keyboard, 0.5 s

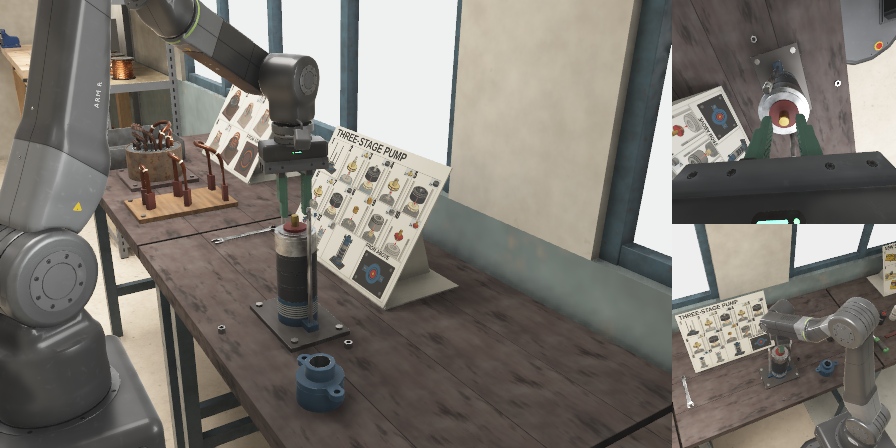R -71 379 1028, 0 100 0, -95 0 -32, 28. Base. Camera 606, 0 37 93, 100 0 0

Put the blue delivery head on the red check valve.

> d5 r48 s21 q11
